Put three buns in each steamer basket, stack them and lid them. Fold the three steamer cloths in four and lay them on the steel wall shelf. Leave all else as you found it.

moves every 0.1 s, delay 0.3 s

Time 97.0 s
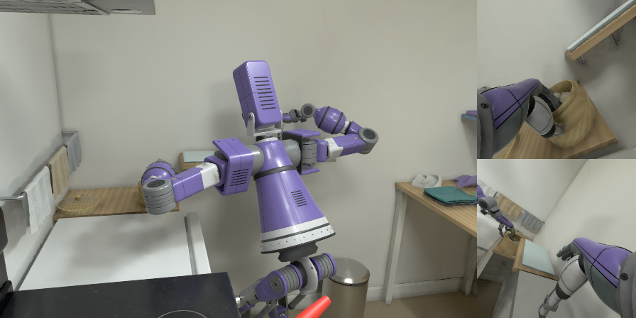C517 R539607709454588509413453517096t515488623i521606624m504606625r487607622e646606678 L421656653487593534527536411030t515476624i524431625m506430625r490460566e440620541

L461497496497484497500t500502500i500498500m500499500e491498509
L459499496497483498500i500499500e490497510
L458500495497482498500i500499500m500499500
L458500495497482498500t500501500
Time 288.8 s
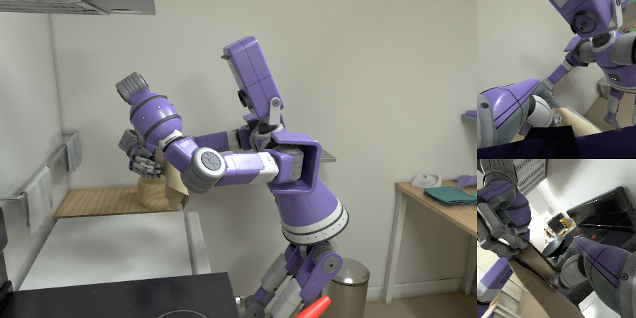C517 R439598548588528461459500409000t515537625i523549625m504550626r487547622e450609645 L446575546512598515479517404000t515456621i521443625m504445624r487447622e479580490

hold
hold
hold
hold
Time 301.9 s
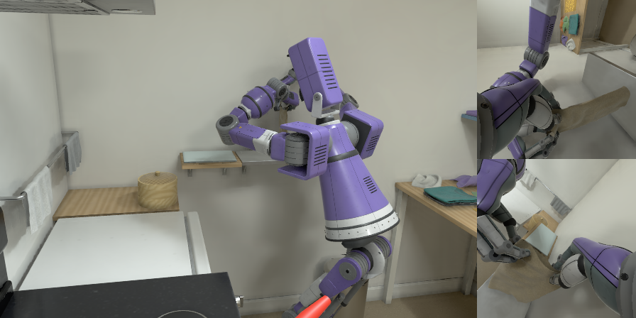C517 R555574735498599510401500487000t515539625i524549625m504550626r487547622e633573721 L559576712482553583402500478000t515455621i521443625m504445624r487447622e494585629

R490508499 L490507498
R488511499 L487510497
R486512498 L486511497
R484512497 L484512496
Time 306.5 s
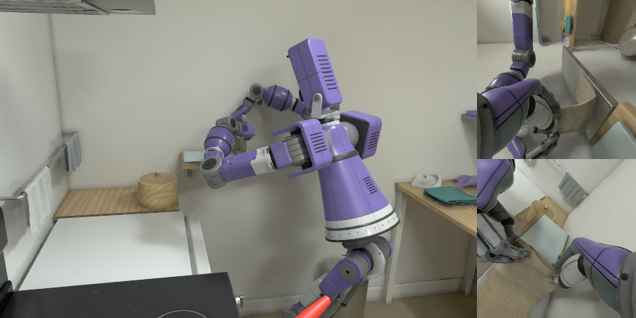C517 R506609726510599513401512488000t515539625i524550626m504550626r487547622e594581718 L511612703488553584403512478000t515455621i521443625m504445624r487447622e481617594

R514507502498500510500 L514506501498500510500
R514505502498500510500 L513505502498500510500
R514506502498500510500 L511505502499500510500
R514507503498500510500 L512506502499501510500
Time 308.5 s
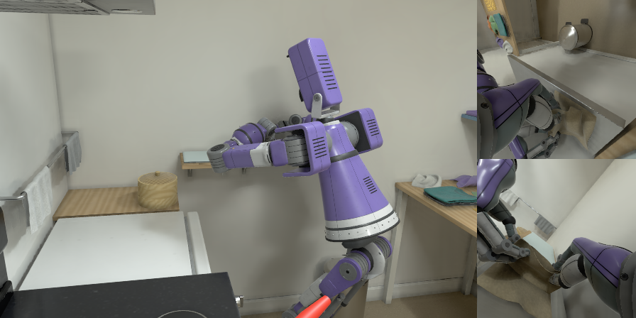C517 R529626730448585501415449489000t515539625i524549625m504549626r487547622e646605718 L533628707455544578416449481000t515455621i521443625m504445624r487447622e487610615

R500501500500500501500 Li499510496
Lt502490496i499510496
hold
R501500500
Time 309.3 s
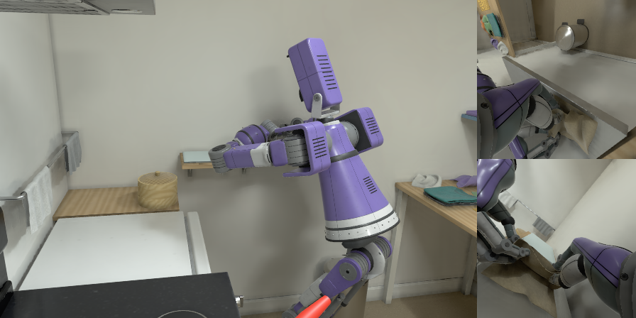C517 R530628731445584501417445490000t515539625i524549625m504549626r487547622e648606717 L534630707454543578418446481000t515455622i521443626m504445624r487448622e488610616

R507501501 L504500500
R507501501 L504500500
R506501501 L504500501
R505501501 L504500501
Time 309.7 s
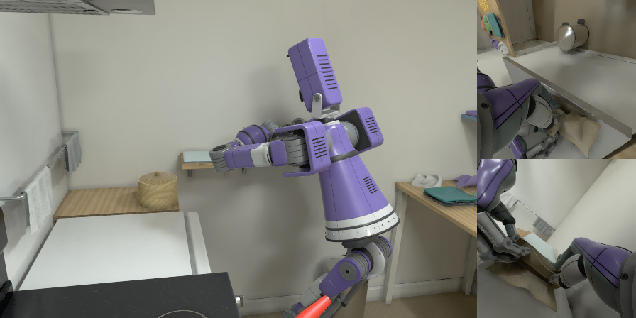C517 R532629731445584501417445490000t515539625i524549625m504549626r487547622e650606716 L536630707454543578418446481000t515455622i521443626m504445624r487448622e488611617

hold
hold
R500500500
hold
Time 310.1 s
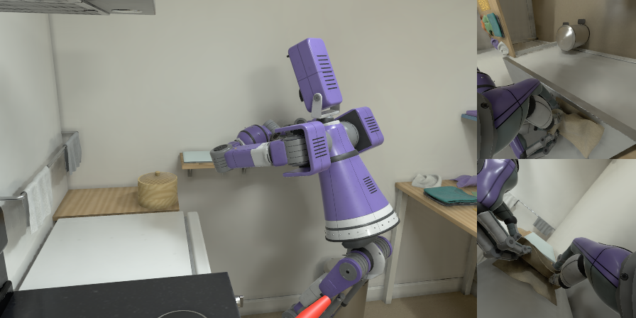C517 R535629732445584501417445490000t515539625i524549625m504549626r487547622e652606716 L537630708454543578418446481000t515455622i521443626m504445624r487448622e489611618

Lt502491496
Rt501512495i497494497m500499498r500504500 Lt501497498i500506497m500499500r500497500
Rt500499498i498506500m500509499r500509500 Lt501509501i500497499m500493501r500492500
Rt500490499i498515500m500515499r500521502 Lt500516503i500491500m500490502r500487500
Rt500488500i499516501m500515500r500516501 Lt500517503i500489501m500491502
Ri498512500r501510499 Lt500511502i500493501m500495501r500493500
Ri499505500m500504500 Lt500504500m500498500
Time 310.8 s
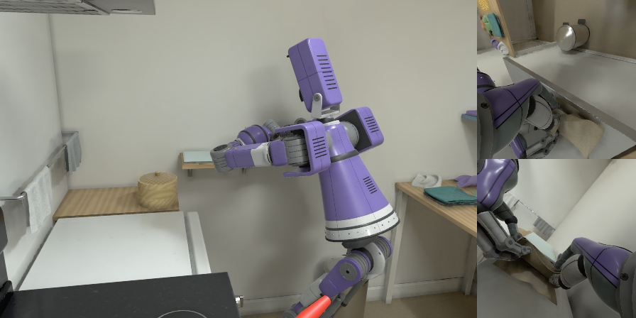C517 R535629731445584501417445490000t515538624i523552625m504554625r487553622e652606715 L537630708454543578418446481002t515459622i521443624m504441624r487443622e489611618

hold
hold
hold
Rt500501500
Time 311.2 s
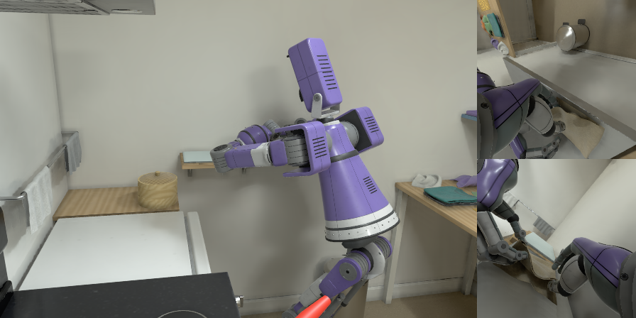C517 R535629732445584501417445490024t515527624i521566625m504567625r488567622e652606715 L537630708454543578418446481024t515473624i521434626m504434626r487434622e489611618

R502499500 L500500498
R504498500 L501499496r500499500
R507496500 L501497492
R508495500t500499500 L501495490t500501500
R510493500 L501494488
R512491500m500501500r500501500 L502493487i500499500m500499500
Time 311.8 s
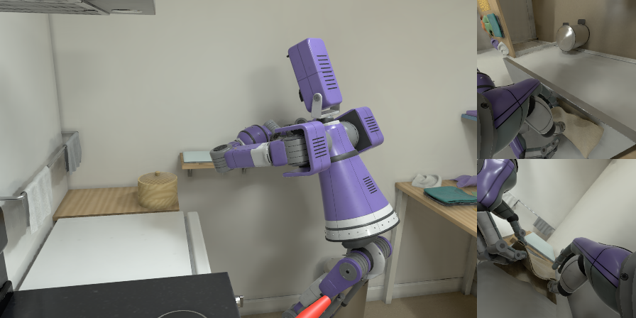C517 R536629732445584501417445490024t515527624i521567626m504567625r488567622e653605715 L537630707454543578418446481024t515473624i521433626m504434625r487433622e489611618

R514489500 L502492485
R515487500t500499500i500501500 L503491483t500501500m500499500r501499500
R514486498 L502491483
R513484497i500501500r500501500 L502491483i500499500m500499500
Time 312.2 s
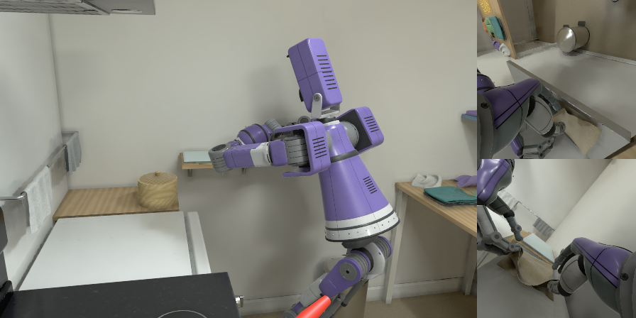C517 R540626732445584501417445490025t515527624i521567626m504567625r488567622e656603714 L538628702454543578418446481025t515473624i521433626m504433625r487433622e488610616

R512484495 L502490484
R512483495i500501500m500501500 L503489484t500501501m500499500r500499500
R512483494 L502489485
R511482494t500499500i500501500m500501500r500501500 L502489485t500501500i500499500m500499500
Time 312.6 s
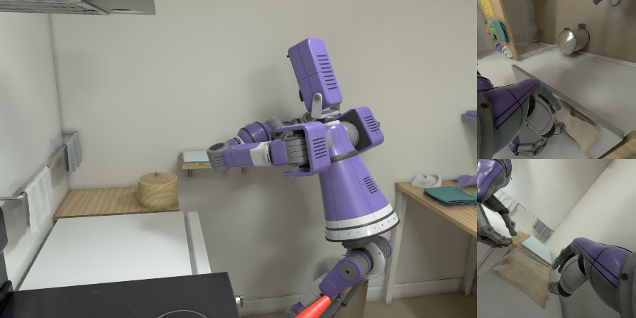C517 R546619731445584501417445490027t515526624i521568626m504568625r488568622e663598711 L539623694454543578418446481027t515474624i521432626m504432625r488432622e485608613

R511481495 L502489485
R511482496 L503489485
R509487496 L502491488
R507490497 L501493490
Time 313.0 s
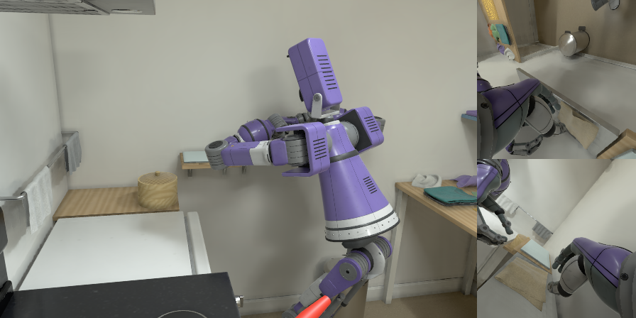C517 R551613729445584501417445490028t515526624i521569626m504569625r488569622e666595709 L540619689454543578418446481029t515475625i521432626m504431626r488431622e484605612

R504495498
L500499499
R500500500
hold
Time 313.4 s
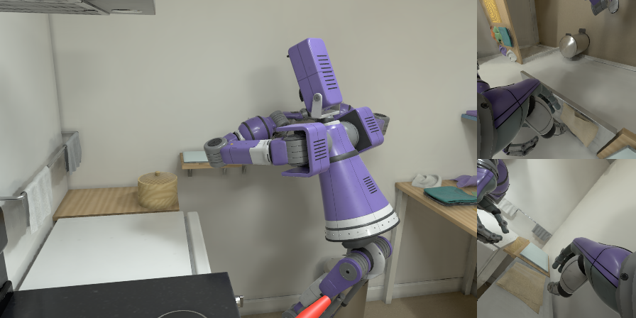C517 R555607728445584501417445490029t514525624i521569626m504569625r488570622e669592707 L542616683454543578418446481029t515475624i521431626m504431626r488431622e483603611

Rt501499500i500501500m500501500 Lr500499500
R497498500499501500500 L498499500501499499500
R494496499497502501500r500501500 L495498501502497496500
R491493499496504502500t500499500 L491497502503495494500
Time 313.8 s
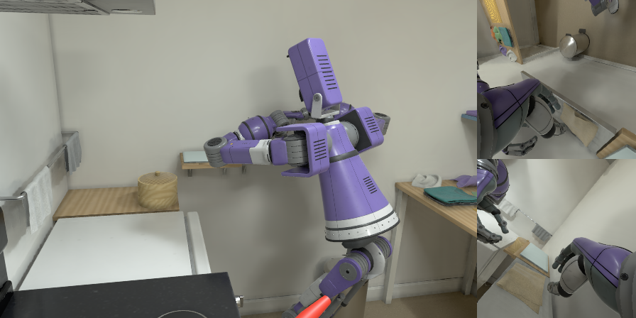C517 R555607727445584501417445490029t514525624i521569626m504569625r488570622e670592707 L542615683454543578418446481029t515475624i521431626m504431626r488431622e483603612

R489491499495506503500t500499500i500501500m500501500 L489496503504493492500t500501500
R485489498493507504500r500501500 L486494503505491489500
R482489497492508504500t500499500i500501500m500502500 L484493504506490487500
R481488497491509504500t500499500m500501500 L482493504506490487500
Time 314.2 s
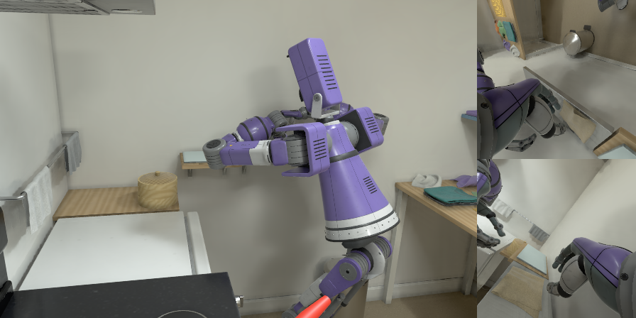C517 R552605727444583499417444496031t515524624i521570626m504570625r488571622e668592708 L539614683453543577416452475029t515475624i521431626m504431626r488430622e483604609

R481487497491509504500t500498500i500501500m500501500r500501500 L482493503507489486500i500499500m500499500
R483486496491509505500 L482492503507489487500
R483487495491509505500t500498500i500502500m500501500r500502500e489499507 L483492505507489487500
R482487496491509505500m500501500 L483493505506490487500
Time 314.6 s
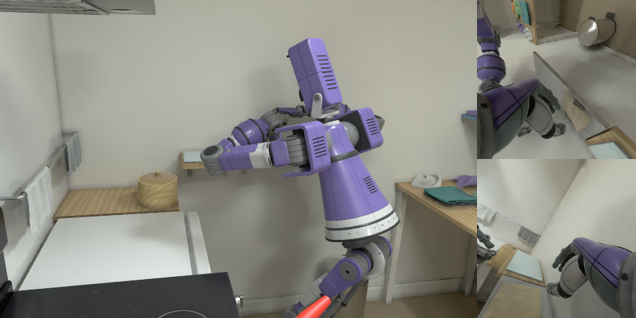C517 R544599725439579496421440514034t515523624i521571626m504571625r488572622e663595711 L531611685449546573414473457030t515476624i521431626m504431626r488430622e481610601

R481486497491509504500m500502500 L483493505506489486500t500501500r500499500
R481487497491509504500t500499500 L482492505506489486500
R482486497491509505500t500499500i500501500r500501500 L483492505507489486500
R482486497492508505500 L483494505507489487500
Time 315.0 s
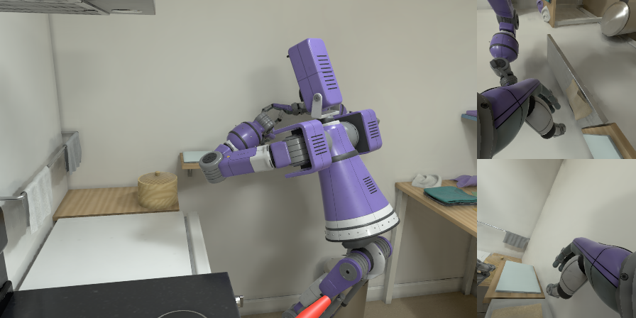C517 R537594724434575494427438530037t515521624i521573626m504572625r488573622e659595714 L525609686448548570417491444031t515476624i521430626m504430626r488430622e481613597

R482486496492508505500t500498500i500502500m500501500r500502500 L483494505507489487500m500499500
R482487496491509504500 L482493504506489487500
R482487496491510504500m500502500 L481492503506489487500
R482486497491509505500m500501500 L481492503506490487500
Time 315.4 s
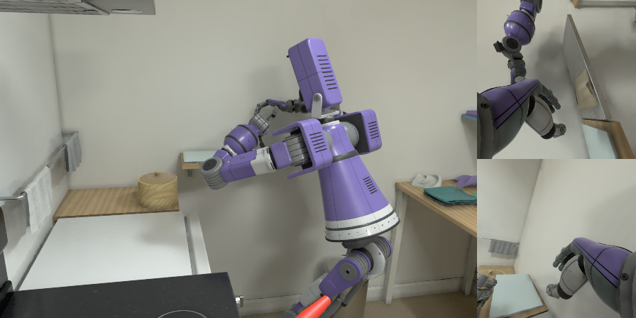C517 R530588722429570493435439546039t515520624i521574626m504574625r488574622e651597717 L518606688447552567428513432032t514477624i521430626m504430626r488429622e481618593

R482486497491509505500t500499500i500501500m500501500r500501500 L482493504507489487500i500499500
R482487496491509505500m500501500 L482493505507489486500
R482488496492509504500t500498500i500501500r500501500 L483493505507489487500e504508500
R484490496493508504500r500501500 L483493504506489487500
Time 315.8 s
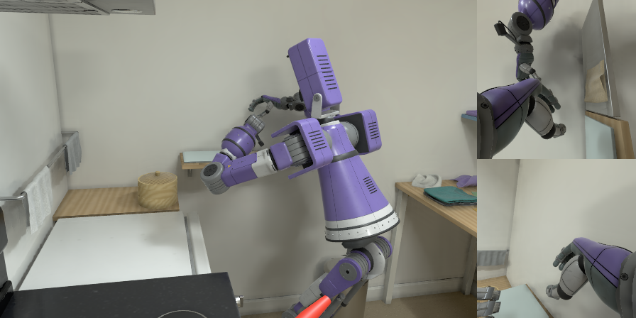C517 R522582720424565494446443562042t515519624i521575626m504575625r488576622e640599720 L510603689447556564443532424032t514477624i521430626m504429626r488429622e483622591

R487491497494506503500i500501500m500501500 L484493503506489487500t501501500r500499500
R490493498495504502500 L483493504507489486500
R493495498497503502500 L483493505507489487500t500501500
R496498499499502501500 L483493504506489487500
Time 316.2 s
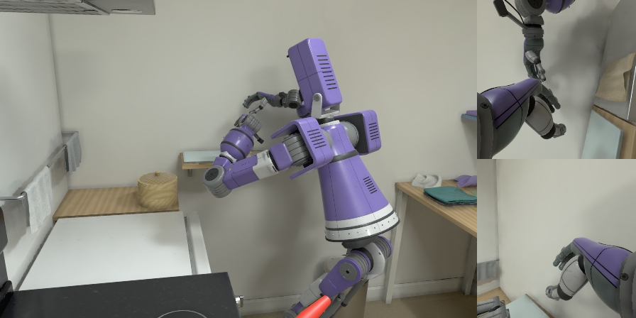C517 R515577719420560496457448574044t515517624i521576626m504576625r488577622e627601722 L502600690448560561463549421033t515477624i521429626m504429626r488429622e484625592

L482492504506489487500i500499500m500499500
L482492504506489487500
L482493504506489487500
L483493504506489487500
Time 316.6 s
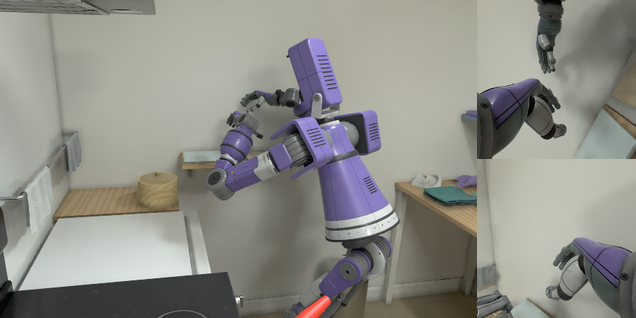C517 R512575718419559496461451577045t515517624i521577626m504577626r488577622e622601722 L495597692451564559487562422034t515478624i521429626m504429626r488428622e487629594

L483493504507489487500t500501500r500499499
L483493503507489487500
L482493503507489487500
L484493503505490488500
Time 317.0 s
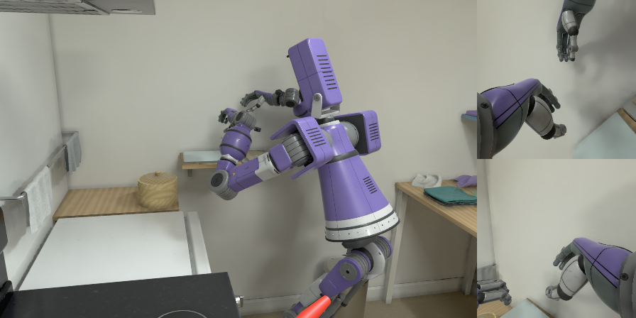C517 R512575718419559497461450577045t515517624i521577626m504577626r488577622e621601722 L488594693454567558511569428035t515478624i521428626m504428626r488428622e490631599

L487494503504492490500
L490495502503494493500
L494497502503496496500
L497499501502498498500
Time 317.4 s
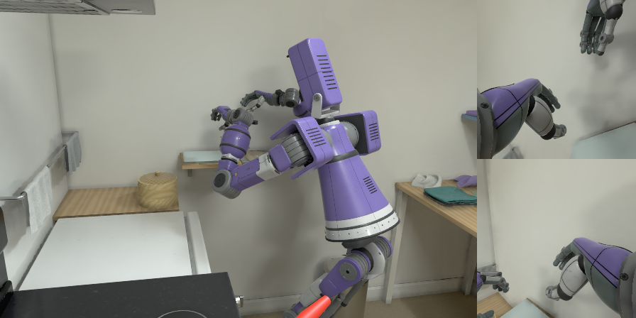C517 R512575718419559497461450577045t515517624i521577626m504577626r488577622e621601722 L481591694458570558534571438035t515478624i521428626m504428626r488427621e493633604

hold
hold
hold
B501500503
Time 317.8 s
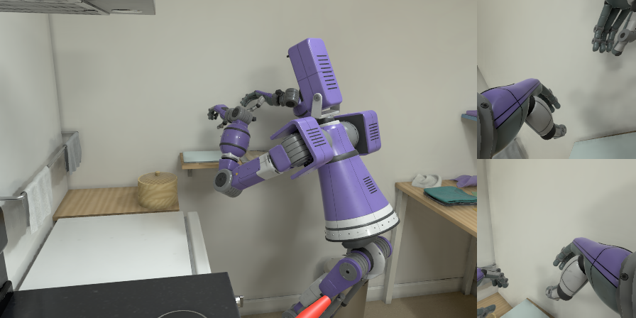C517 R512575718419559496461450577045t515517624i521577626m504577626r488577622e621601722 L479590695460570558540571442035t515478624i521428626m504428626r488427621e494633607

B502500510
R500500500 B505500522
B508501534
B511501545
B513501555
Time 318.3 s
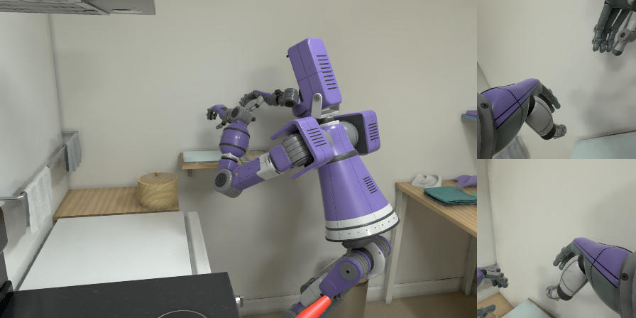C517 R510575717419559495459450577045t515517624i521577626m504577626r488577622e620601723 L477590693458570558541571443035t515478624i521428626m504428626r488427621e494633606

L499500500 B515501563
B517502572
B518502575
B519502581
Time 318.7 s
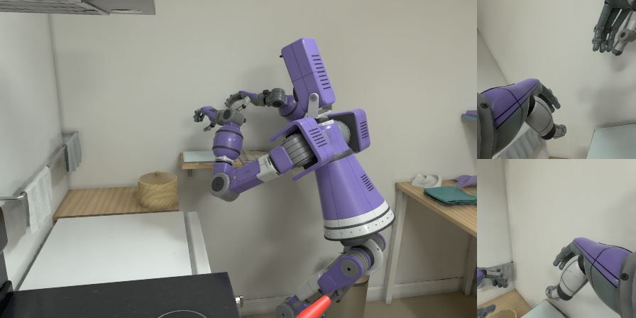C517 R491575707421559484449450570045t515517624i521577626m504577626r488577622e602601727 L462590678451570551549571449035t515478624i521428626m504428626r488427621e491633596

B519502582
B519503582
B519503581
B518502577
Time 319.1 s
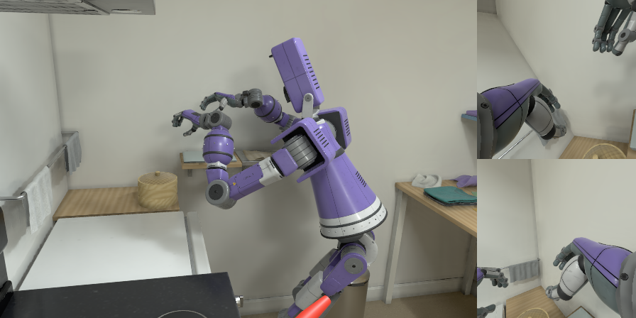C517 R465575685426559467435450557045t515517624i521577626m504577626r488577622e569601730 L442590651441570539559571461035t515478624i521428626m504428626r488427621e488633578

B517501571
B515501566
B513501558
B511501548
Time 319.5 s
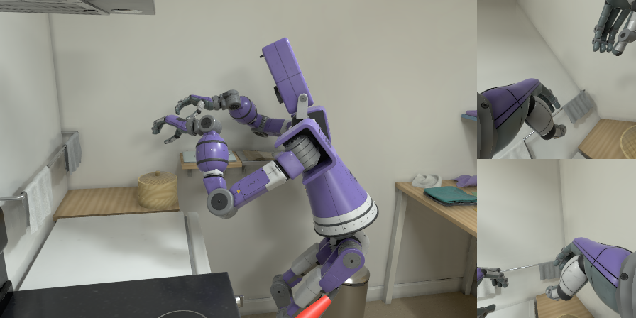C517 R442576657436559451423451541045t515517624i521577626m504577626r488577622e534601724 L428590619434570525566571476035t515479624i521428626m504428626r488427621e490633558

B509501537
B506501526
B503500514
B506499507
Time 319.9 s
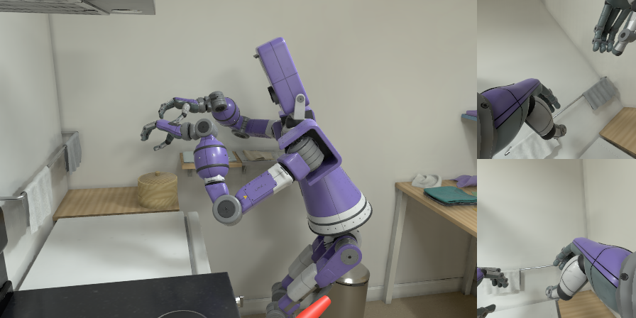C517 R432575636444559442418450529045t515517624i521577626m504577626r488577622e509601715 L423590596430570514569571486035t515479624i521428626m504428626r488427621e495633544

B517496512
B533493524
B547490535
B554489540
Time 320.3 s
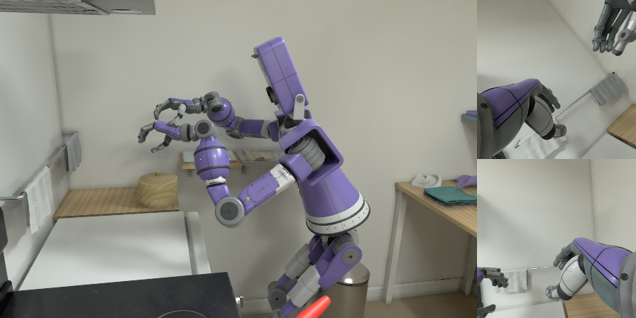C517 R429575630446559439417450525045t515517624i521577626m504577626r488577622e502601712 L423590589430570511569571489035t515479624i521428626m504428626r488427621e496633540

B552489538
B544491533
B528494521
B511497509
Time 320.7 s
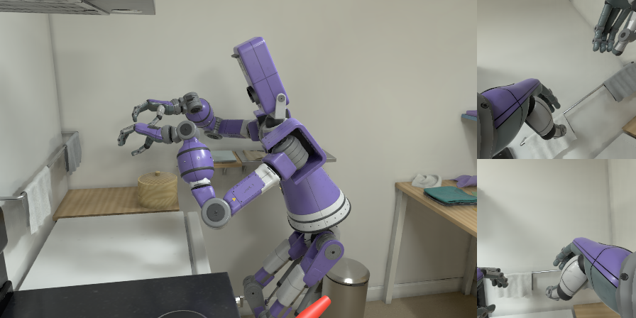C517 R407576620453559434415451517045t515517624i521577626m504577626r488577622e477601709 L405591579429570504570571496035t515479624i521428626m504428626r488427621e486633537

hold
hold
hold
hold
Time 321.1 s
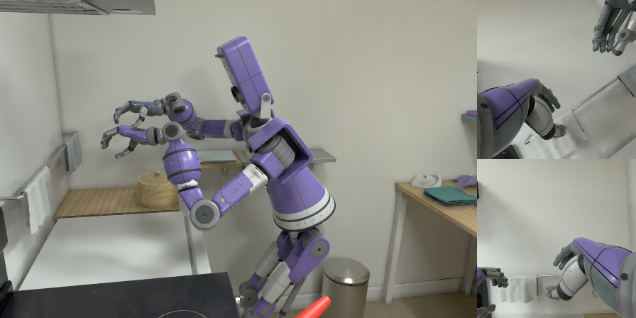C517 R396576613456559432414451512045t515517624i521577626m504577626r488577622e457601705 L396591572429571501571571500035t515479624i521428626m504428626r488427621e477633534

hold
hold
hold
hold
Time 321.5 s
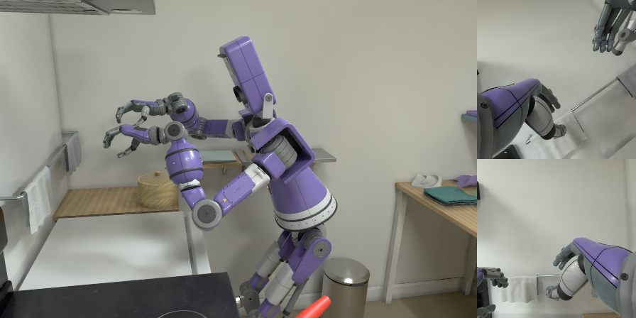C517 R398576613456559432414450513045t515517624i521577626m504577626r488577622e458601705 L397590572429570501570571500035t515479624i521428626m504428626r488427621e478633534

hold
R496501499 L495501499
R491501497499500500500r500501500 L490501499
R485502494498501500500 L483502498500499501500
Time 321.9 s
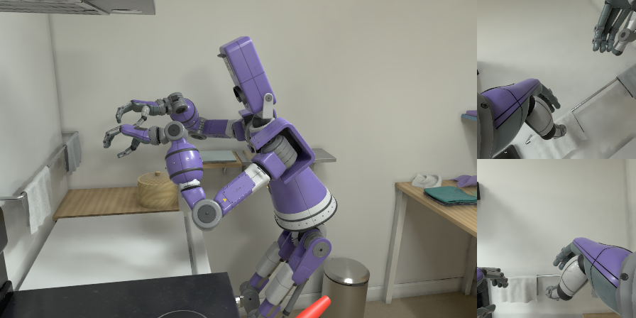C517 R398575613456559432414450513045t515517624i521577626m504577626r488577622e457601705 L398590572429570501570571500035t515479624i521428626m504428626r488427621e478633534

R480502492497501500500 L477503497
R474503491496501500500 L470505497500499502500
R470504490496502500500i500501500 L466505497500498502500
R468505489496502500500 L465507496500498502500
